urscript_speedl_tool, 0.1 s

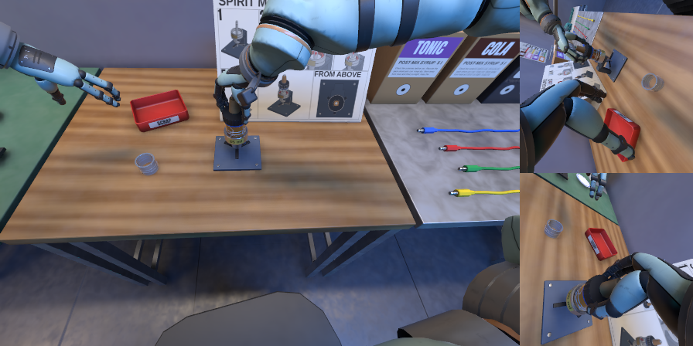R -43 307 365, 0 100 2, -76 -1 65, 45, tips 12 10 105, 17 67 106, 2 67 106. L -328 290 367, -6 94 33, -100 -4 -9, 81, tips 13 10 103, 18 -89 104, 3 -90 105. Base. Camera 454, 3 82 57, 100 -4 0

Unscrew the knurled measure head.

speedl(in_tool([0.000, 0.000, 0.000, 0.03, 0.02, 0.01]), a=5) # right
rq_move(159) # right
set_thumb([-0.009, -0.057, 0.010]) # right
set_index([0.000, 0.042, 0.007]) # right
set_middle([-0.004, 0.019, 0.005]) # right
speedl(in_tool([0.000, 0.000, 0.000, 0.00, 0.00, 0.00]), a=5) # left
rq_move(0) # left
set_thumb([0.000, 0.000, 0.000]) # left
set_index([0.000, 0.000, 0.000]) # left
set_middle([0.000, 0.000, 0.000]) # left
set_base([0.000, 0.000, 0.00])
